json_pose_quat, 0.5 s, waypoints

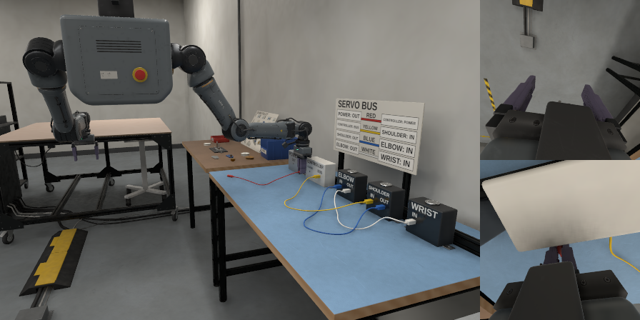R 134 -787 853, 0 0 -100, -100 0 0, 12. L 611 238 901, 0 0 -100, 0 -100 0, 94. Base. Camera -1218 -35 1263, 93 -30 -23, -31 -95 -1
{"right": {"position": [0.134, -0.787, 0.853], "rotation": [0.001, 0.706, -0.708, -0.001], "gripper": 0.012}, "left": {"position": [0.611, 0.238, 0.901], "rotation": [0.000, 1.000, 0.000, 0.000], "gripper": 0.094}, "base": [0.000, 0.000, 0.000]}

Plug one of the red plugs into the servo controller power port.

{"right": {"position": [0.131, -0.794, 0.852], "rotation": [0.002, 0.707, -0.707, -0.001], "gripper": 0.000}, "left": {"position": [0.611, 0.239, 0.902]}}
